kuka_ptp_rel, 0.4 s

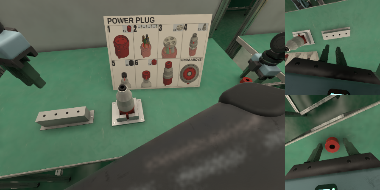R joints 113 106 -99 92 91 -77 -74, 286 -680 18, 1 0 -100, -87 50 -1, 69. L joints 130 28 -84 96 104 -101 28, 490 110 230, 0 0 -100, 67 74 0, 22. Torso joints 411. Camera 176 -35 457, 52 -28 -81, -48 -88 0

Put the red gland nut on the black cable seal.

R: PTP_REL {A1 -0.01, A2 0.00, A3 0.16, A4 0.03, A5 -0.01, A6 -0.14, A7 0.03}
R: GRIP(62.5)
